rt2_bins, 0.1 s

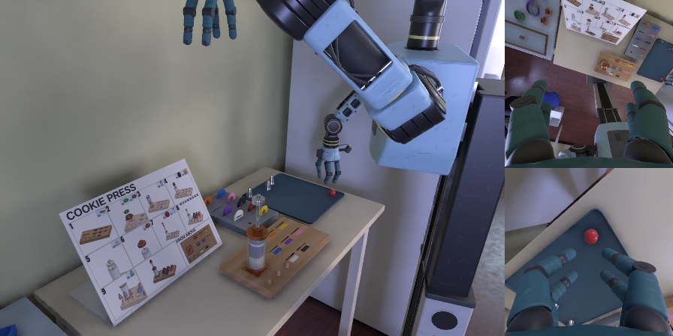R 270 -495 86, 0 0 -100, -59 81 0, 35, tips 19 -25 131, 19 26 131, -19 25 131, -19 -25 131. L 449 192 669, 0 0 -100, 0 -100 0, 112, tips 19 66 131, 19 -66 131, -19 -66 131, -19 66 131. Base. Camera 120 920 745, 28 -87 -41, -95 -32 2

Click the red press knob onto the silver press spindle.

0 127 128 127 128 128 128 176 128 128 128 128 128 128 128 128 128 128 128 128 128 128 128 128 128 128 0 128 128 128 128 128 128 128 128 128 128 128 128 128 128 128
